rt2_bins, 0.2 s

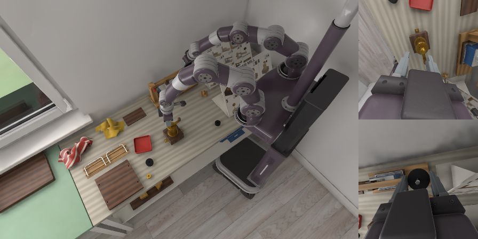R 637 20 213, 46 -9 -88, -21 -98 -1, 57. L 392 437 260, 9 2 -100, 79 -61 6, 46. Base. Camera -148 788 1345, 39 -32 -86, -72 -69 -7

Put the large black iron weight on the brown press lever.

0 128 128 123 128 128 128 133 128 154 102 135 118 109 121 128 128 128
